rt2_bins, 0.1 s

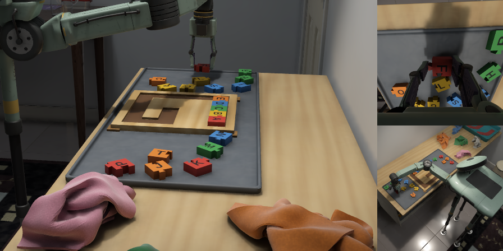R 657 424 59, 0 0 -100, 100 -3 0, 51. Base. Camera 826 -1458 517, -11 93 -34, 99 12 1

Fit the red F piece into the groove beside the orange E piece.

0 129 125 134 128 128 128 165 128 128 128
